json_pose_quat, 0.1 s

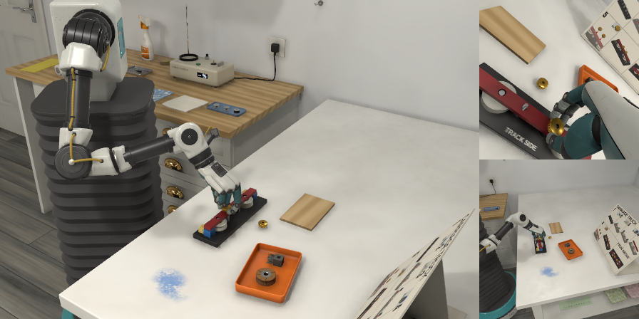R 380 -386 60, 0 1 -100, 85 -53 0, 17, tips 15 30 124, 24 62 125, 6 62 125, -10 43 56, -22 42 51. Base. Camera 364 -1542 825, 4 88 -47, 100 -4 1
{"arm": {"position": [0.380, -0.386, 0.060], "rotation": [0.003, -0.874, -0.486, -0.002], "gripper": 0.017, "thumb": [0.015, 0.030, 0.124], "index": [0.024, 0.062, 0.125], "middle": [0.006, 0.062, 0.125], "ring": [-0.010, 0.043, 0.056], "little": [-0.022, 0.042, 0.051]}, "base": [0.000, 0.000, 0.000]}

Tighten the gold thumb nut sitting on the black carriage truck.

{"arm": {"rotation": [0.002, -0.915, -0.404, 0.000], "gripper": 0.002, "thumb": [0.017, 0.049, 0.117], "index": [0.022, 0.051, 0.122], "middle": [0.006, 0.052, 0.120], "little": [-0.021, 0.041, 0.052]}}
